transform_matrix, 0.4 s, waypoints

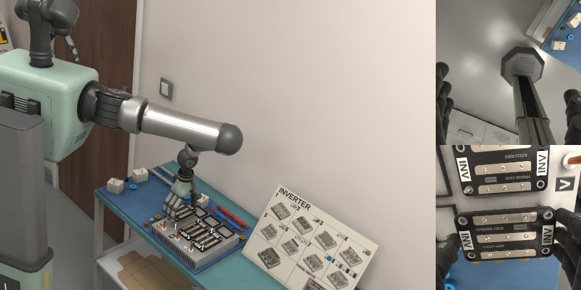R 320 -404 104, -1 -1 -100, -90 43 1, 105, tips 0 -64 145, 23 59 147, 0 59 147, -23 59 147. L 438 209 547, 0 0 -100, 0 -100 0, 126, tips 0 76 145, 23 -74 147, 0 -74 147, -23 -74 147. Base. Camera -1084 -878 1239, 84 22 -49, 33 -93 14
right matrix: -0.429 -0.903 -0.009 0.320 -0.903 0.429 -0.006 -0.404 0.009 0.006 -1.000 0.104; gripper: 0.105; thumb: 0.000 -0.064 0.145; index: 0.023 0.059 0.147; middle: 0.000 0.059 0.147; ring: -0.023 0.059 0.147
left matrix: 1.000 0.001 -0.002 0.438 0.001 -1.000 0.001 0.209 -0.002 -0.001 -1.000 0.547; gripper: 0.126; thumb: 0.000 0.076 0.145; index: 0.023 -0.074 0.147; middle: 0.000 -0.074 0.147; ring: -0.023 -0.074 0.147
base: 0.000 0.000 0.000

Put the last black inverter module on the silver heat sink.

right matrix: -0.428 -0.904 -0.010 0.319 -0.904 0.428 -0.006 -0.404 0.009 0.006 -1.000 0.096; gripper: 0.090; thumb: 0.000 -0.045 0.147; index: 0.023 0.050 0.148; middle: 0.000 0.048 0.148; ring: -0.023 0.050 0.148
left matrix: 1.000 0.001 -0.001 0.438 0.001 -1.000 0.000 0.209 -0.001 0.000 -1.000 0.547
